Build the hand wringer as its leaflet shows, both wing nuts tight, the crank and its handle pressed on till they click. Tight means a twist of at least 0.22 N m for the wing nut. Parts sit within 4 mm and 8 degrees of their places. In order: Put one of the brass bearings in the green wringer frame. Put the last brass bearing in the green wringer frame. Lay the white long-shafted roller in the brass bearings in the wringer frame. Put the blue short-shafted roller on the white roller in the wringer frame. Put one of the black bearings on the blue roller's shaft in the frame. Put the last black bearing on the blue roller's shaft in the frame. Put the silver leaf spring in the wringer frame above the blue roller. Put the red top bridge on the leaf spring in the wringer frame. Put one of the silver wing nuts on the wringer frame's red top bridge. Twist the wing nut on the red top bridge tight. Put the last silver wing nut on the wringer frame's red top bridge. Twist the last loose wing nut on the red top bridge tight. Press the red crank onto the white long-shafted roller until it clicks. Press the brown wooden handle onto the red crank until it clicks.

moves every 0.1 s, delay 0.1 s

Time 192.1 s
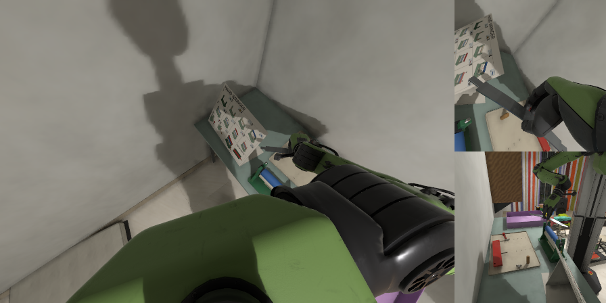C564 R572644324518598501523495597019t515529624i525562626m507562625r490543556e618586257

R496520469494516507500t503522493i497488496m499492498
R496520475495516507500
R496520479495516506500
R496520482495517505500
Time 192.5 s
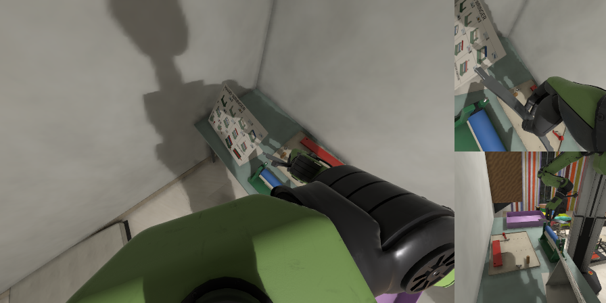C564 R571652311507599490545506589017t515530624i524563626m506561625r490543556e613592246

R497521484495517505500
R497522486496517505500
R497523487495517504500
R498521488495516503500
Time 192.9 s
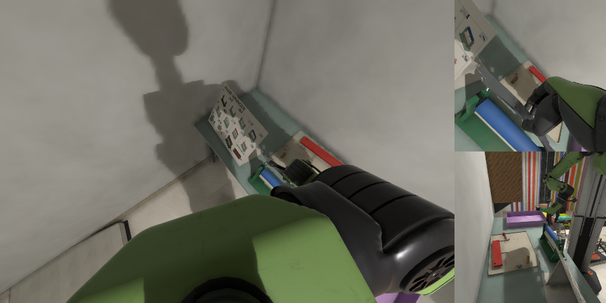C564 R569662304495598483566516574017t515530624i523563626m506561625r490543556e604602237

R499513491496510501500
Rt500515494i499491497m500491496
R501501499t500507497
R500500500500500500500t498489505i501502502m500503503r500497510
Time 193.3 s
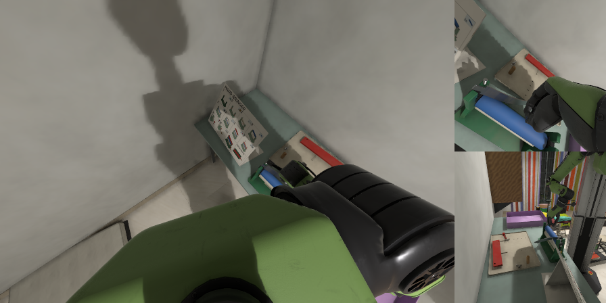C564 R568667301491597479574520564000t517546620i523555623m506552622r490543556e598607235

Rt498492505i501501502m500502504
Rt498495504i501499502m500500503
Rt499503501i500496500m500497501
Rt500505500i500495500m500496500
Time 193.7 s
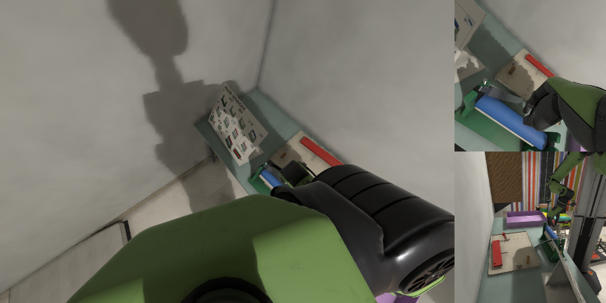C564 R568667301491597479574520564001t515538625i524555626m506553625r490540566e598607234

Rt501507498i500496499m500497498
Rt501502499i500502500m500498499
Rt500487502i501515503m499491488
Rt499468503i498534503m498486472
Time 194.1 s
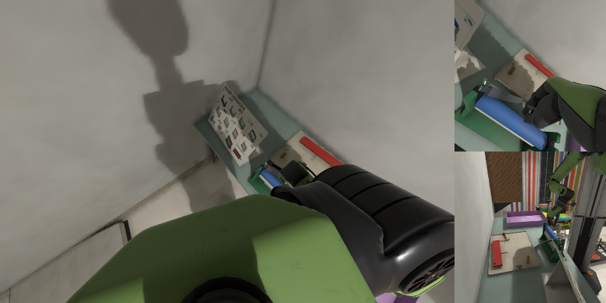C564 R568667301491597479574520564000t515541624i524554626m506551625r490540566e598607234

Rt498462501i492546498m499492459
Rt501466498i492535495m501502464
Rt501477497i494520495m501504482
Rt501485497m501502496
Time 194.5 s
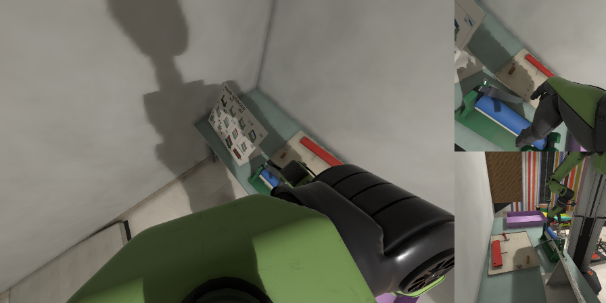C564 R568667301491597479574520564057t515499626i517601625m505542578r490540566e598607234

Rt500492498m501501498
Ri499500500
Rm500501498
B499500496
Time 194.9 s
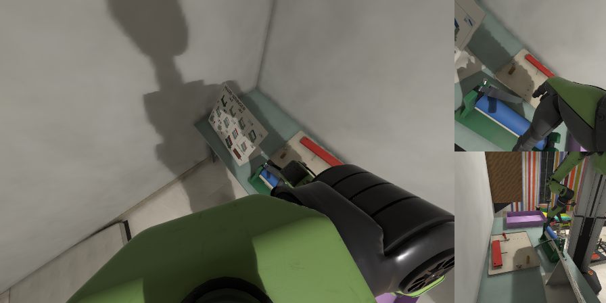C564 R568667301491597479574520564071t515488623i515606624m506543575r490540566e598607234

B498500485
B496500471
B495500458
R501500498 B493500447
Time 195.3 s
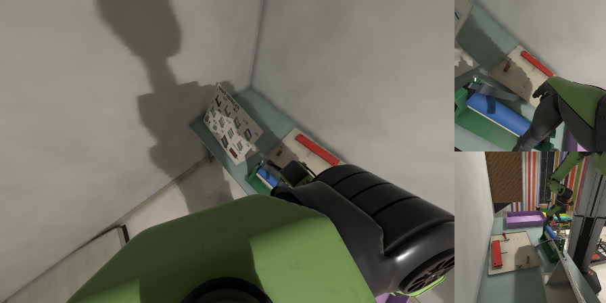C564 R568667301491597479574520564071t515488623i515606624m506543575r490540566e598607236

B492500438
B491501431
B490501428
B490501427
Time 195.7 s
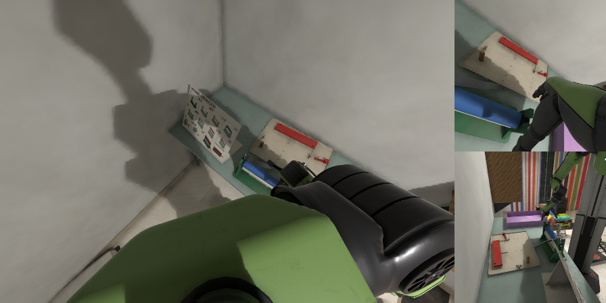C564 R568667301491597479574520564071t515488623i515606624m506543575r490540566e598607237

B490501428
B491501432
B492501439
B493500447
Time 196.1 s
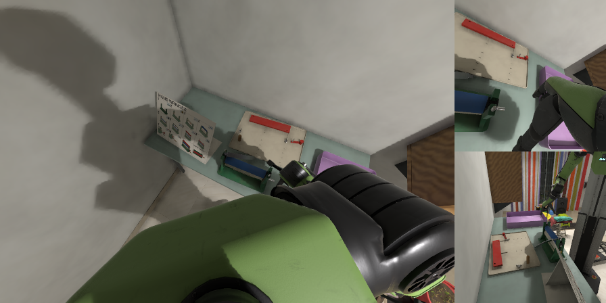C564 R568667301491597479574520564071t515488623i515606624m506543575r490540566e597607237

B494500458
B496500470
B498500483
R499500502
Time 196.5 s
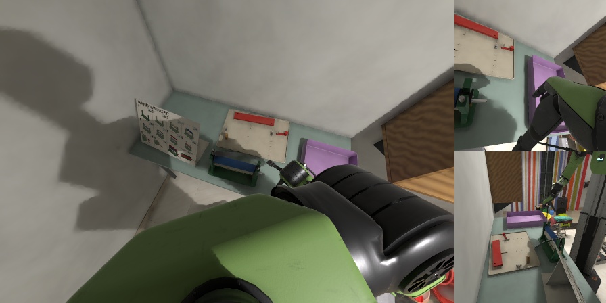C564 R568667301491597479574520564071t515488623i515606624m506543575r490540566e598607235

R499500502
hold
hold
hold
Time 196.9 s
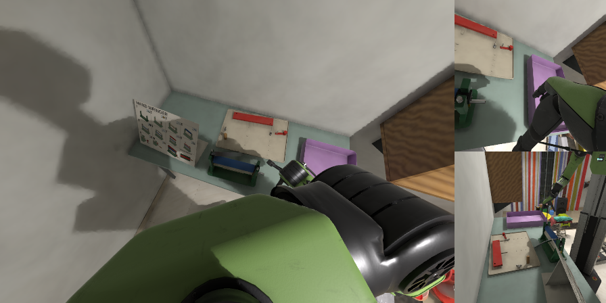C564 R568667301491597479574520564072t515488623i515606624m506543575r490540566e598607234

R486500511500491502500t500503501i500497501
R470500524499482504500t500511501i500489501
R462499531499478504500t500511501i500489501
R459499533499476504500t500512500i500487500
